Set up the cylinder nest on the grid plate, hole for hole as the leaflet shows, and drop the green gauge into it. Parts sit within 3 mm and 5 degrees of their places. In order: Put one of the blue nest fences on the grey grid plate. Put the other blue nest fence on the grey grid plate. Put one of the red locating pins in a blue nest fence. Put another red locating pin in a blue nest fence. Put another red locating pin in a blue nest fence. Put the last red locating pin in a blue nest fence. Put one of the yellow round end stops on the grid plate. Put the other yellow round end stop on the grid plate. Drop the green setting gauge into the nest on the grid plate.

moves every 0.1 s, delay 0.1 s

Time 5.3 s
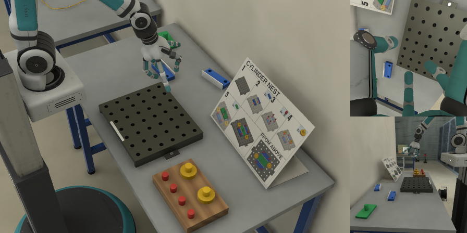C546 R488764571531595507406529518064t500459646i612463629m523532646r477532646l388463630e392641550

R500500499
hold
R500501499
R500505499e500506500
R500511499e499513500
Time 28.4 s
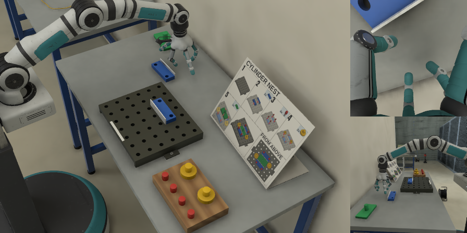C546 R503826664509599507576489564068t500458647i613463629m524534647r475534647l387463629e414730612

R463497492503506496500
R463498491502506499500
R471498493501505501500
R481498495500504501500
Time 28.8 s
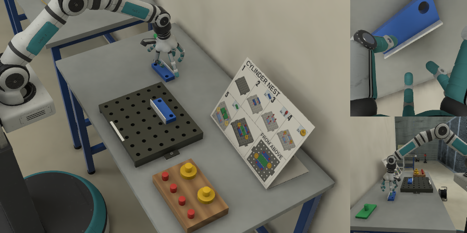C546 R488825661516598510581482556068t500458647i613463629m524534647r475534647l387463629e403713608

R490499497500502501500
hold
hold
hold
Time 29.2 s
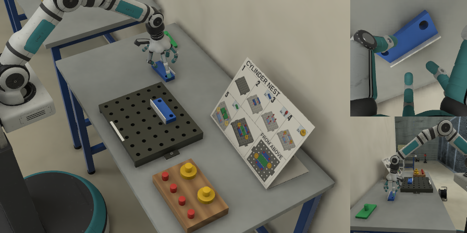C546 R483825660515598509583482553068t500458647i613463629m524534647r475534647l387463629e400709607

R500505498
R500512498500499500500
R499519499
R499522499
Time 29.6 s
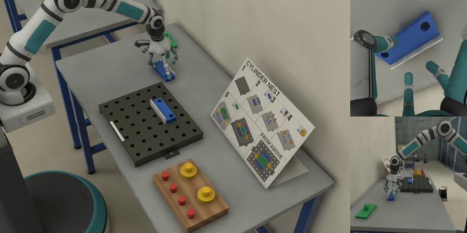C546 R483828659515598509583483553068t500458647i613463629m524534647r475534647l387463629e401711608

R499519499
R500512499
R500505499
hold
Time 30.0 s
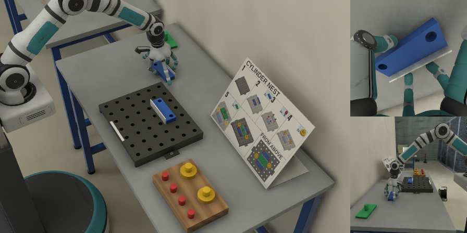C546 R483836659515599509583483554068t500458647i613463629m524534647r475534647l387463629e403714609

hold
Rt500502500m499498500r501498500
Rt500505500m497495500r503496500
Rt500508500m495492500r505493500
Rt500510500m494491500r506491500
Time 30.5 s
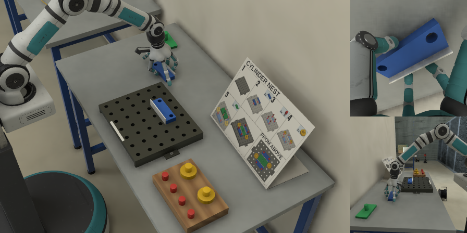C546 R483836659515598509583483554062t500461647i613463629m523531647r477532647l387463629e404714609

Rt500505500m493491500r507491500
Rt500502499m499498499r501499499
Rt500512495i497501503m495491495r505493496l502501502
Rt500523490i494502505m490484491r509485492l505502505
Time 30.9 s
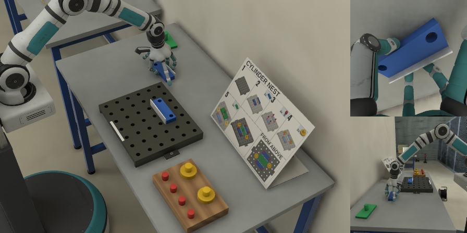C546 R483836659515598509583483554053t500464647i612463629m519527648r481528647l387463629e404714609

R499498499t500529486i494502505m487479488r513480489l507502506
R499492499t500528486i494502505r511481490l506502506
R499485497t500528486i494502505m488479489r511480490l506502505
R497476489i494502505m489479489r510480490l506502505
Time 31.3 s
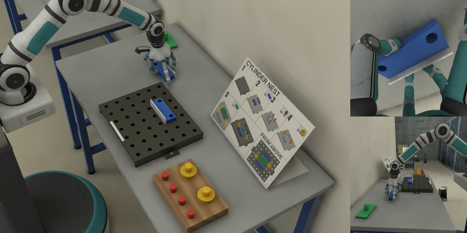C546 R483835659515599509583483554049t500466647i606465635m517527646r483527646l393465635e403714609

R494470478i494502504l506502504
R490469466i494502504m490479489r509480490
R488471458500501501500i494502504
R487473454i494502504l504502503
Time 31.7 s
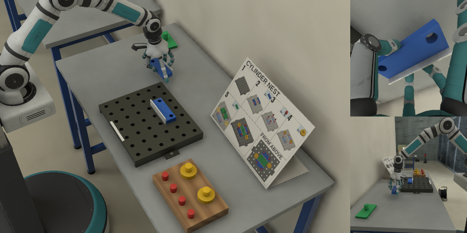C546 R480823649515598509583482554049t500466647i598468640m517526646r483526646l401467640e398705603

R487474454500501501500m491478490l506502504
R486475453
R486476453500501501500r508480491l501500501
R486482451
